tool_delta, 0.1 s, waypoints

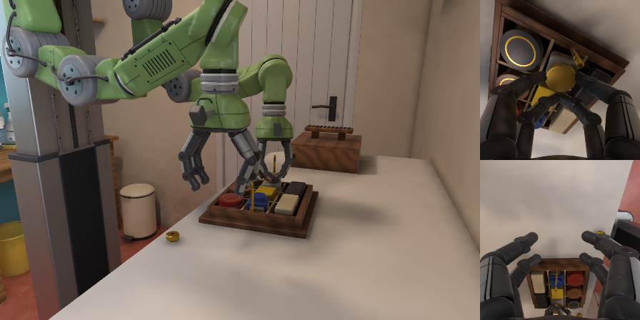R -32 184 538, 0 100 0, -95 0 31, 61, tips 19 -38 146, 18 38 147, -18 37 147, -18 -38 146. L 86 261 819, 1 99 -10, 99 0 10, 36, tips 18 27 146, 18 -26 146, -18 -5 146, -18 5 146. Base. Camera 333, 0 26 97, 100 0 0

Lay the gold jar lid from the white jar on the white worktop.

R501501500500500501499t500500500i500500500m500500499r500501500 L500503501497500474485t500484495i500522493m500523487r500478487 B500500500
